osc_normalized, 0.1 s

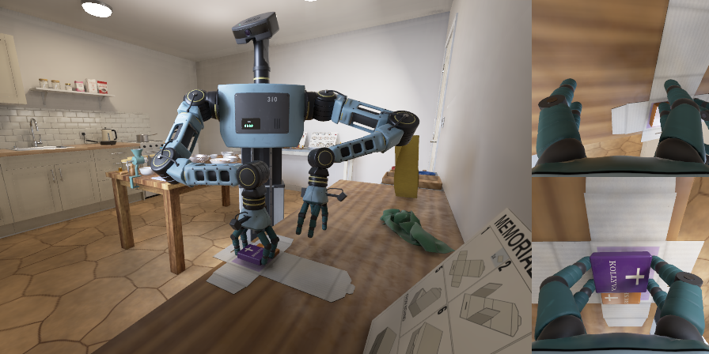R 409 -27 33, -1 0 -100, -55 -83 0, 70, tips 19 -42 131, 19 44 131, -19 44 131, -19 -42 131. L 318 153 60, 17 -12 -98, 81 -54 21, 112, tips 19 66 131, 19 -66 131, -19 -66 131, -19 66 131. Base. Camera 1010 -15 377, -98 3 -21, 3 100 0

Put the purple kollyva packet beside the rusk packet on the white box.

[-0.001, -0.005, -0.024, 0.000, 0.000, 0.000, 0.02, 0.000, 0.000, 0.000, 0.000, 0.000, 0.000, 0.000, 0.000, 0.000, 0.000, 0.000, 0.000, 0.000, 0.000, 0.000, 0.000, 0.000, 0.000, -1.00, 0.000, 0.000, 0.000, 0.000, 0.000, 0.000, 0.000, 0.000, 0.000, 0.000, 0.000, 0.000, 0.000, 0.000, 0.000]
